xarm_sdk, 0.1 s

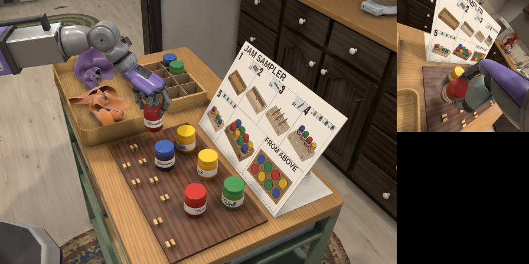R 548 -473 148, 0 0 -100, 50 -87 0, 45, tips 15 15 122, 24 75 123, 6 75 123, -8 28 66, -17 31 57. Base. Camera 14 -1176 769, 55 55 -63, 71 -70 2
arm.set_servo_cartesian([548.4, -473.2, 147.6, 179.9, -0.2, 30.0])
arm.set_gripper_position(410)
arm.move_thumb(15.0, 15.0, 122.1)
arm.move_index(24.1, 75.1, 123.0)
arm.move_middle(6.2, 74.7, 122.8)
arm.move_ring(-8.2, 28.2, 66.0)
arm.move_little(-17.0, 31.2, 57.2)
base.move(0.0, 0.0, 0.0)

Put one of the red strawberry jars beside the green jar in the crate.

arm.set_servo_cartesian([588.4, -450.5, 164.3, 179.8, -0.1, 30.1])
arm.set_gripper_position(278)
arm.move_thumb(17.2, 36.6, 117.0)
arm.move_index(22.7, 63.3, 121.0)
arm.move_middle(6.0, 63.0, 119.6)
arm.move_ring(-8.2, 28.4, 63.6)
arm.move_little(-16.6, 31.1, 57.8)
base.move(0.1, 0.1, 0.0)
